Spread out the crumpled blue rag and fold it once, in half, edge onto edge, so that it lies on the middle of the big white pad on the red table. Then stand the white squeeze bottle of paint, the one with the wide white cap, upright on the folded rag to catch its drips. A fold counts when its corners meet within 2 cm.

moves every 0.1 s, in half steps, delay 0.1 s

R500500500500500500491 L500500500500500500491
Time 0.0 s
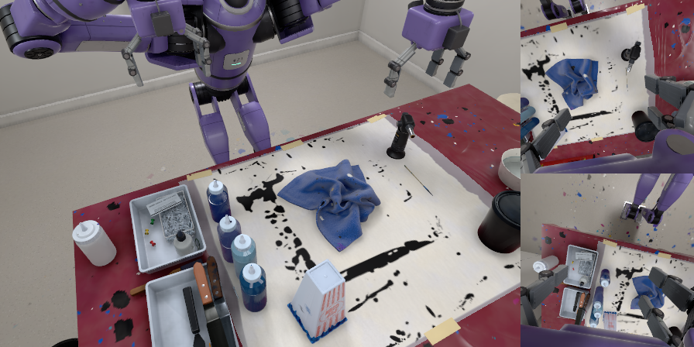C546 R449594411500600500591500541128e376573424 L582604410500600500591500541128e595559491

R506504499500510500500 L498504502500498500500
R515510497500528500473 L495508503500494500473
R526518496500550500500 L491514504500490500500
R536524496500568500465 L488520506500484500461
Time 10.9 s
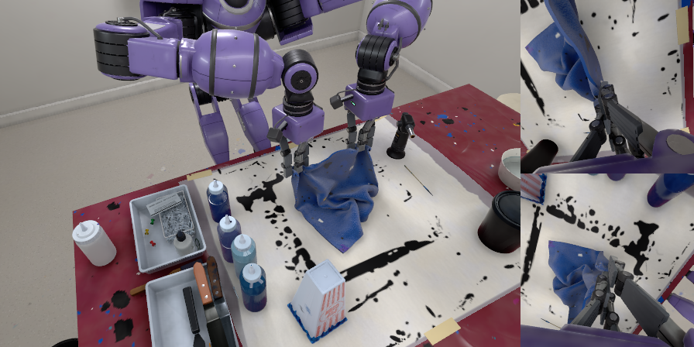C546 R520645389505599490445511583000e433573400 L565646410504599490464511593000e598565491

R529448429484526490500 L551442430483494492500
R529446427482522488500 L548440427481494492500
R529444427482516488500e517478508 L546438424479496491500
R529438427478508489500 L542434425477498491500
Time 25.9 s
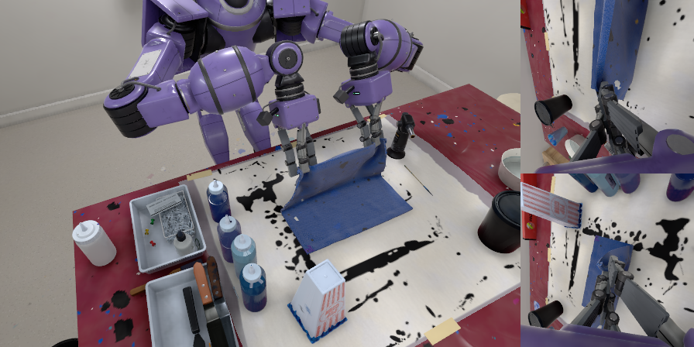C546 R523644384519589459462545581000e430606395 L570644406527589463437545563000e603625488

R521554445504502501500 L522552448508500492500
R519556451506502501500 L522556450510502494500
R518556457507502504500 L519558455511504496500
R515558462509500504500 L517558463512506501500
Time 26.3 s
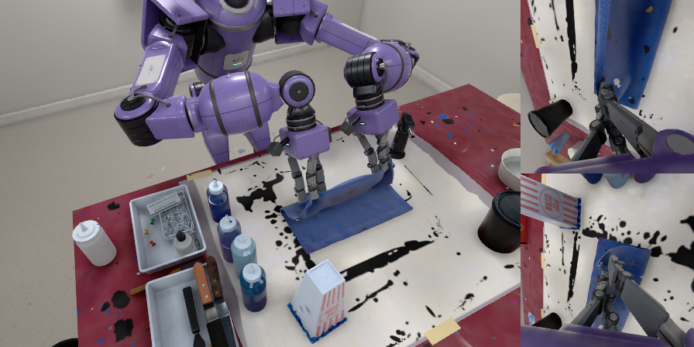C546 R528656374516592464463540584000e434612395 L574656396530590470440543567000e599628481

R511558468511500505500 L515556469516510504500
R510556474513500505500 L514554474516514504500e489504485
R507548479511500505500 L510546482513514505500e495498493
R505538487509500504500 L507534487508512508500e497504497
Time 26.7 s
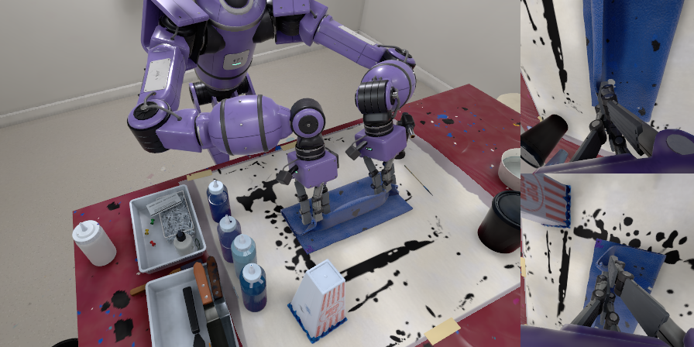C546 R530666368513595472461531587000e438616395 L577666391525594477444534576000e597630479

R502526492507502504500 L506522493506510508500e500506502
R501518496505502503500 L505516497505508507500
R500510498
L502502498500502500500
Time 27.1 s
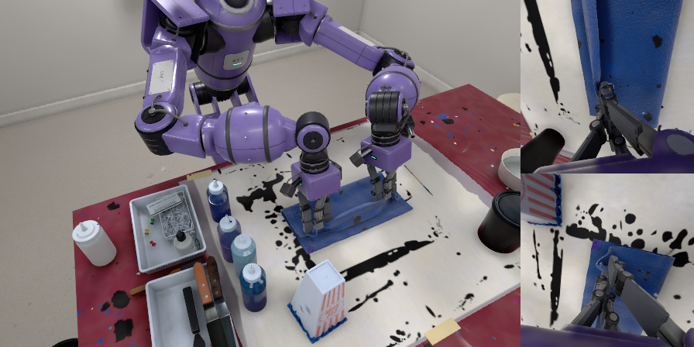C546 R531671367511597477461526588000e441618396 L578671389518596480447527581000e596631478

hold
hold
R495486503496500499500 L499486504497496497500
R494468509493500496500 L495468511493492496500
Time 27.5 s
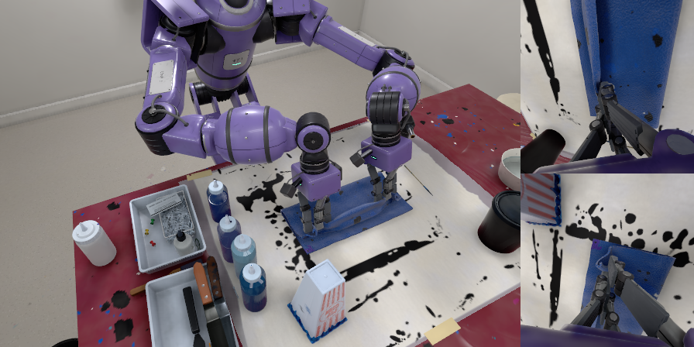C546 R531671367511597476461526588000e441618396 L578671389519596480448527581000e596631478

R492448519491500496500 L492452519491488496500
R488440526491500496500 L488446526491486494500
R487438528493500496500e478468497 L487442530491488494500
R485442531494500499500e480468497 L486442534491490496500
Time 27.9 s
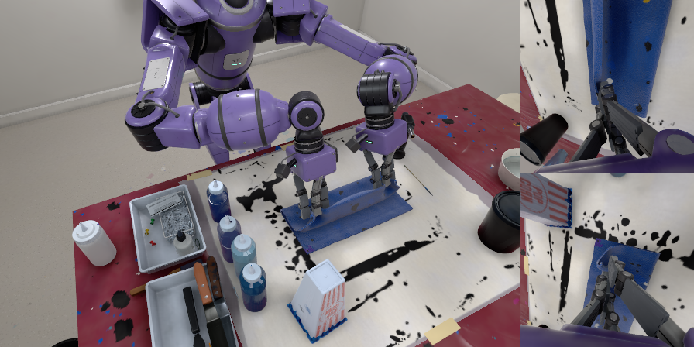C546 R528660372514594470461533586000e437614395 L575660394524594475442535574000e598629480

R483446539494502499500e482472498 L485448540492492498500
R480454545494502499500e484478498 L481454545494492499500
R476466550494498499500e482482500 L478464550496494501500
R475478554 L477478554495496503500
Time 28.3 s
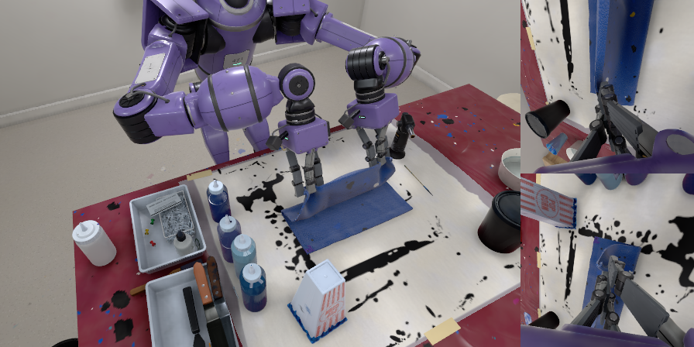C546 R525649380516592465462538584000e433608395 L571649402527592470439540568000e601626483

R480498543498498502500 L484500543
R488516526 L490518526500498500500e507504516
R494516509 L498518510
hold
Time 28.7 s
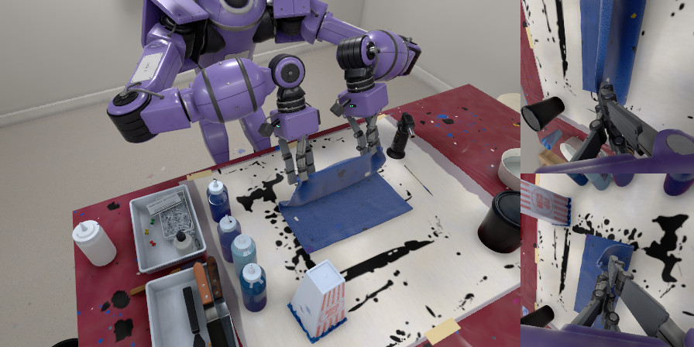C546 R521650388516592464461540583000e430608395 L568650410527591469438541567000e603626488

hold
R500500500
hold
hold
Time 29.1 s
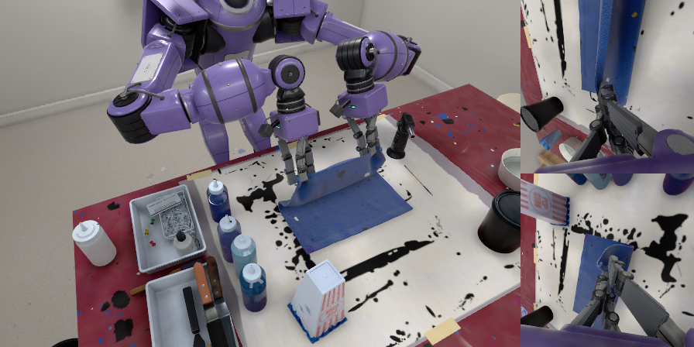C546 R521650388516592464461539583000e430608395 L568650410527591469438541567000e603626488

L500500500
R501506496 L503504497
R506516485 L507516487502498498500
R510530474502500500500 L512528474503498497500
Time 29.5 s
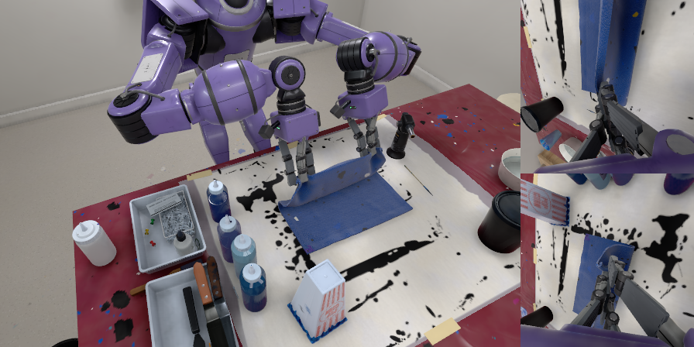C546 R521651388516592464461539583000e430608395 L568651410527591469438541567000e603626488

R514540464504500501500 L514538464503498497500
R515546460504502501500 L517542461505500497500
R518546459504502501500 L520544459507502497500
R518544457506502501500 L520544457508506500500
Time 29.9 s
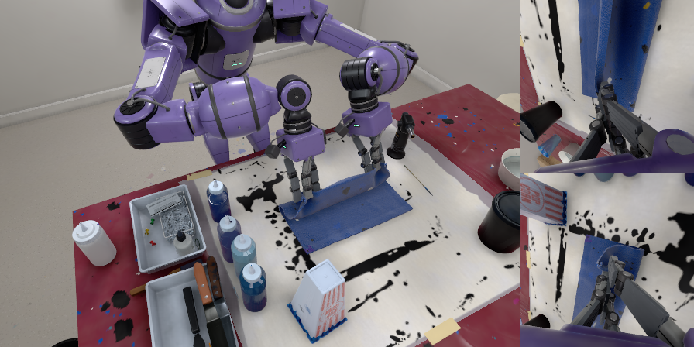C546 R525661379515593467461536584000e432614395 L572660401529592473439539569000e600630484

R518542457507502504500 L520544457510510500500
R518540459507502504500 L520540459510514502500
R515534462507502504500 L519534463509516506500e492498488
R511526468507502504500 L517526471508516510500
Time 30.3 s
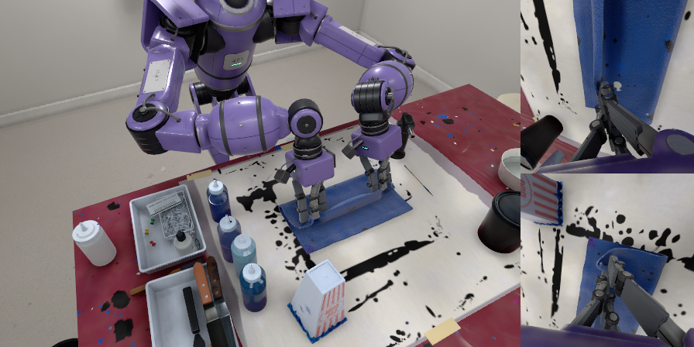C546 R529669370512595473461530587000e438617395 L576669392524595478445532577000e597631480

R509518477508500502500 L511516478506514510500
R505512487 L507510487503510507500
hold
L502500500500502500500
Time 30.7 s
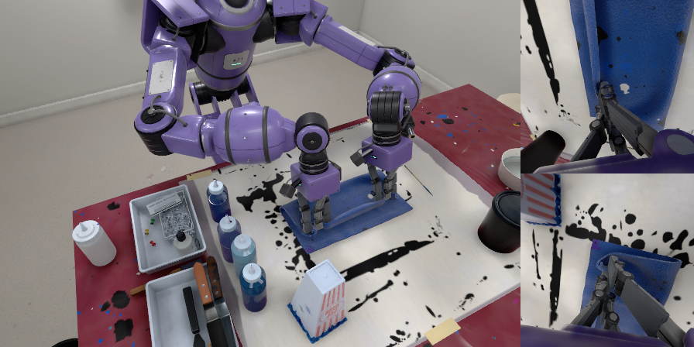C546 R530672367511597476460526588000e441618396 L578671389517596479449527582000e597631479

L502500500
hold
R500500498500500502530 L502500498500500500530
R501498496 L503498497
R501496494500502500536 L503496497500500500536
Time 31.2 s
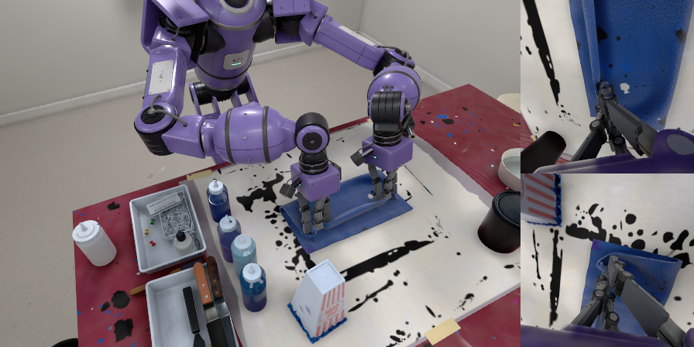C546 R530671367511596476460526588000e441618396 L578671389517596479449527582000e597631479

R501496494 L501496496
R503494495 L501496494
R503494497 L501494494
R504492493 L504492493
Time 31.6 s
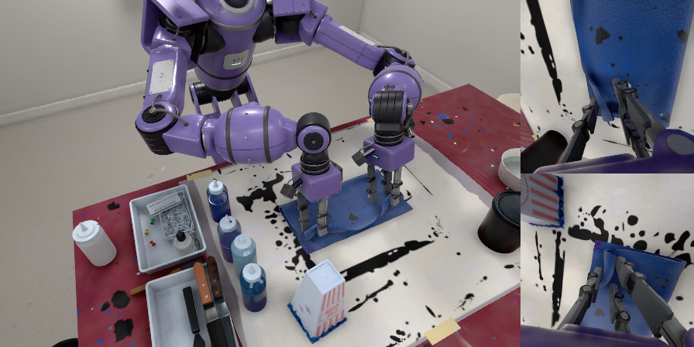C546 R531670366511597476461526588036e442617396 L578670388517596479449527582036e596630478

R507488487 L505488487
R507478485500500500508 L506478485500500500508
R507464487 L506464485
R494446490502500500514 L504454493
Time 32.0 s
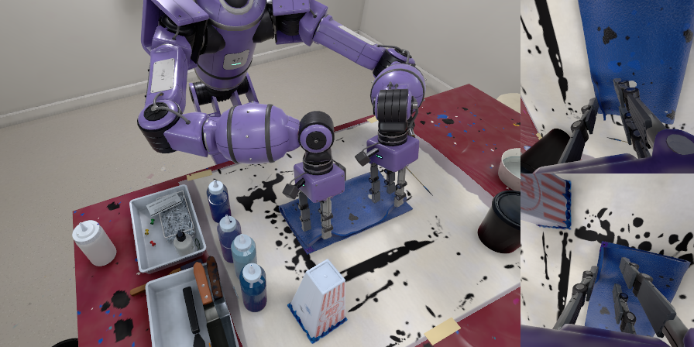C546 R532668363511597476461526588036e443616396 L579667386517596479449527582036e596629476

R471428493 L503452505
R450418495502500500515e458456495 L501456515
R442418495504500501500e454452496 L500456518
R440420494503500503506 L501458523e512476509
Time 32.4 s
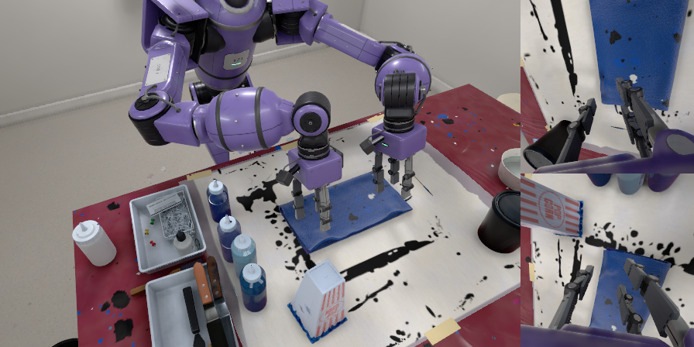C546 R525651362510597477461525589055e437606394 L580656387517596479449527582044e597624475

R438424494503500503500 L500460525
R431430495503500503505 L502458527
R424438493503500503500 L500456529e517462516
R415450493506500501505 L501454533e523446526
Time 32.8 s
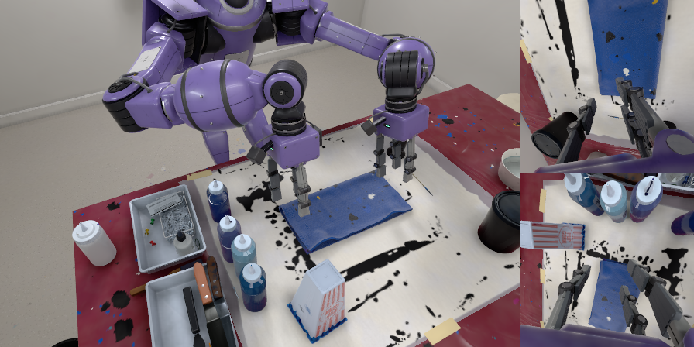C546 R510635360509597480460522589066e426598395 L580647393517596479449527582044e600617479

R407468493506500501500 L502456537e525444534
R403486492505500503505 L501458541e523450536
R401496492505500503500 L500460543e519450533
R401500492505500503504 L502462546e518460537
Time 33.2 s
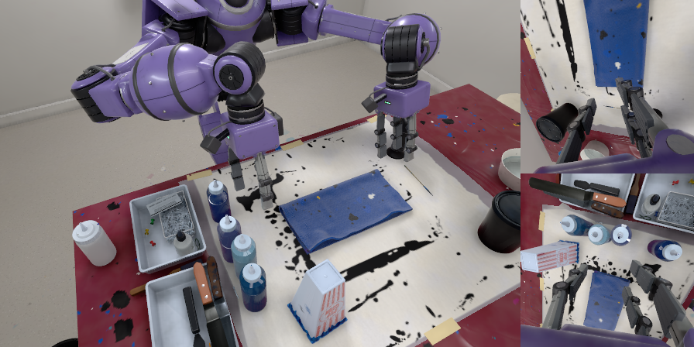C546 R490629359508598483460519590076e409595399 L580637401517596479449527582044e605606486

R401500492507500504500 L501464548e517460541
R401498492507500504503 L503464550e516456545
R399502491505500503500 L502468552e514466544
R399500491505502503503 L502470552
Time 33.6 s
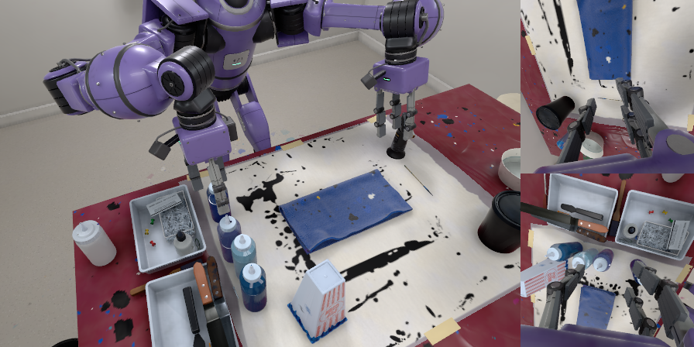C546 R471629357506599487460514590084e397594403 L581630410517596479449527582044e608599494

R401500492505502503500 L502472554
R401500492505500503500 L502472554
R401500492505500503500 L502474554
R401500492505500503503 L502476556
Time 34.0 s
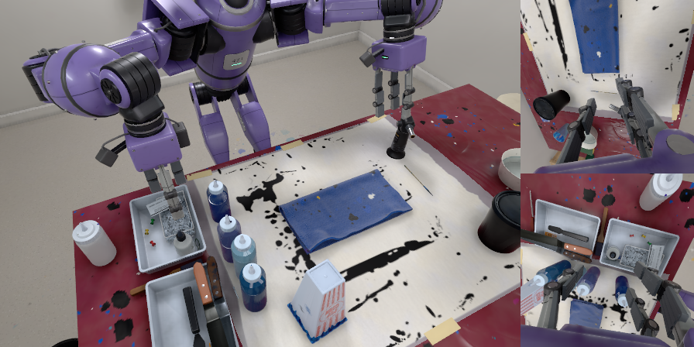C546 R449629355504600491460510591087e384592411 L581624422517596479449527582044e610595503

R399500491505500503500 L502478556
R401504492505500503500 L502480556
R401512492505502503500 L501482558
R405524493505502503500 L503484558
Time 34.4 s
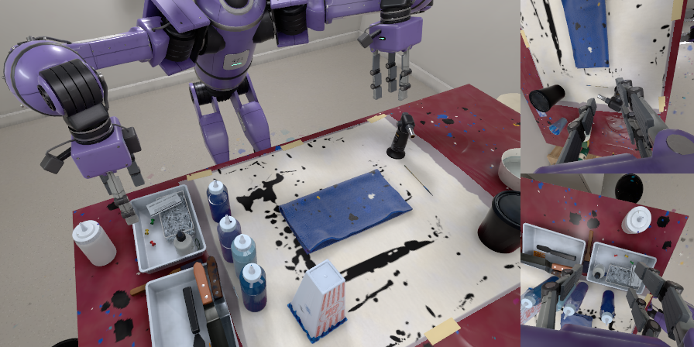C546 R425629353502600496459505591090e373588421 L581618436517596478449527582044e612589518

R409538494503500503500 L502486554
R419544494503500503500 L501490549
R436540494 L501492541
R454532496502500502500 L503494531
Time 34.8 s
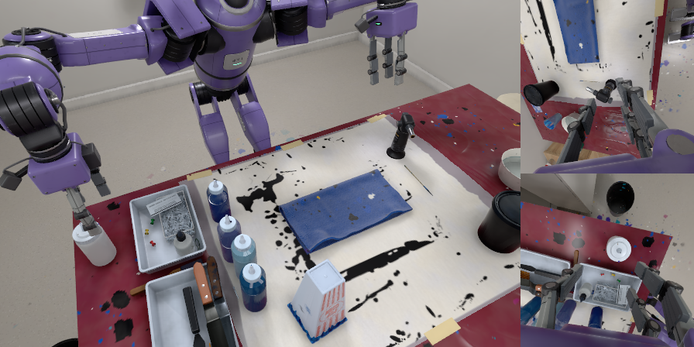C546 R406637351501600499460501592090e368586427 L581616447517596479449527582044e611584531

R466524498502500502500 L503496521
R480516497 L501498515
R492506498
hold
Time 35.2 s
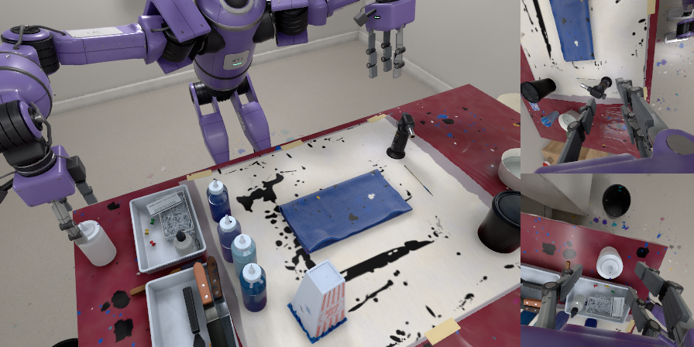C546 R400642351500600500460500592090e367586428 L582615452517596479449527582044e610582535

R500500500
hold
R500508502
R500524502
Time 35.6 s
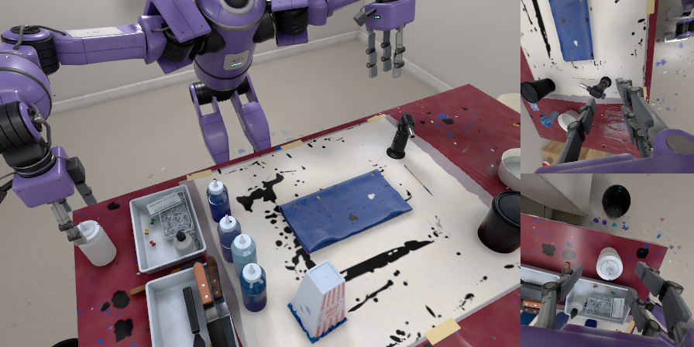C546 R399642351500600500460500592090e367586429 L582615452517596479449527582044e610582535

R498542502
R498554502
R500558502
R500556500
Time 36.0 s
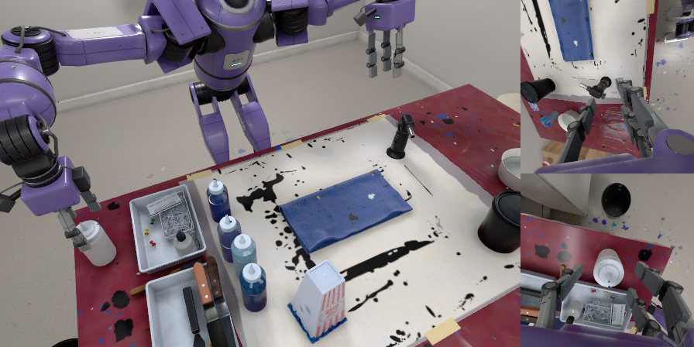C546 R399652351500600500460500592090e366587429 L582615452517596479449527582044e610582535

R500548500500500500486
R500536500
R500524500500500500465
R500512500
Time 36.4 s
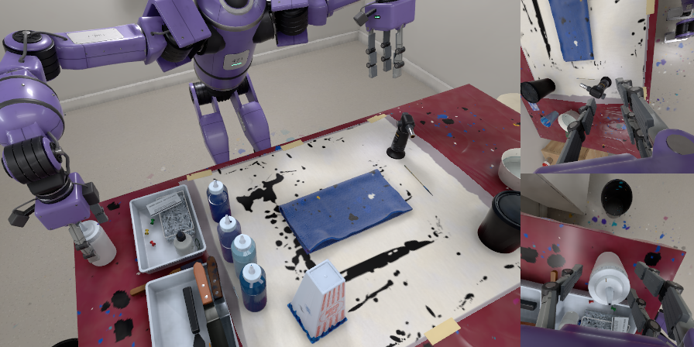C546 R399661351500600500460500592088e366589428 L582615452517596479449527582044e610582535

R500504500500500500466
R500498500
hold
hold
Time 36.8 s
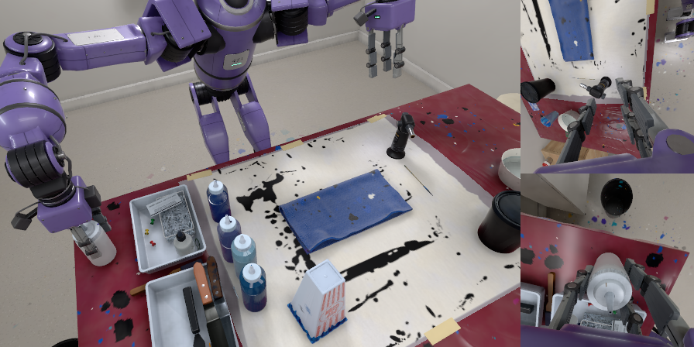C546 R399662351500600500460500592053e366589428 L582615452517596479449527582044e610582535

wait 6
R500496500
hold
hold
hold
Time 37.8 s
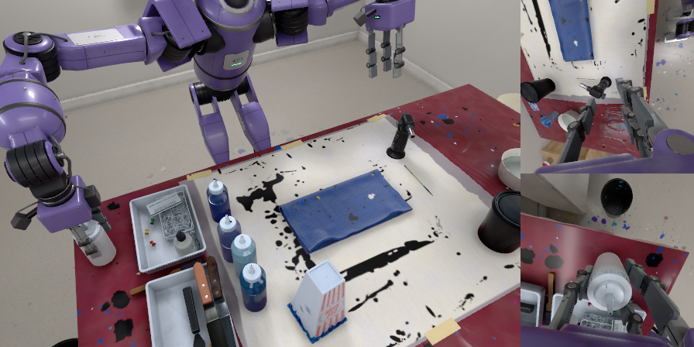C546 R399662351500600500460500592053e366589428 L582615452517596479449527582044e610582535

R502478500
R506458501
R514436503
R525422506
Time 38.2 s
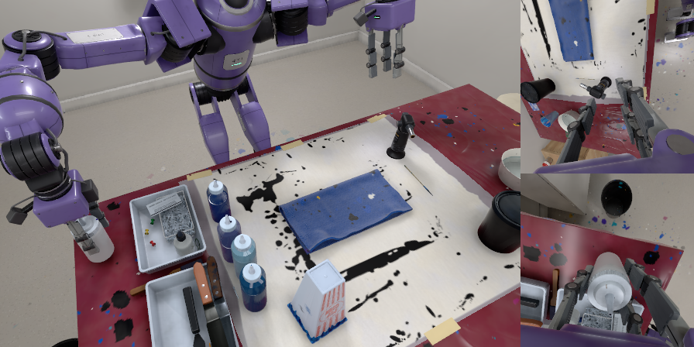C546 R400654351500600500460500592052e366588428 L582615452517596479449527582044e610582535

R539414507e510484494
R555416511e513490489
R567422513
R572432517
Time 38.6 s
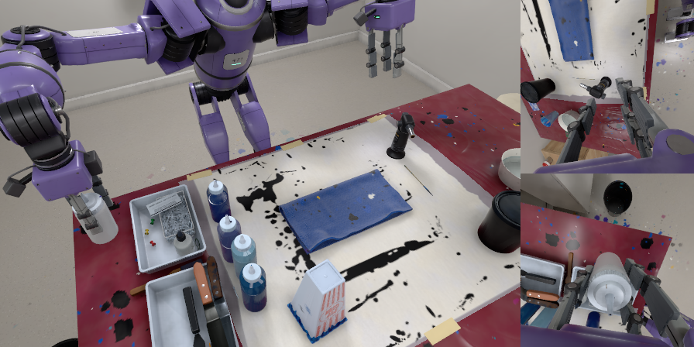C546 R412636354500600500460500592052e369586426 L582615452517596479449527582044e610581535

R578438516
R584442517
R589448516
R591454517
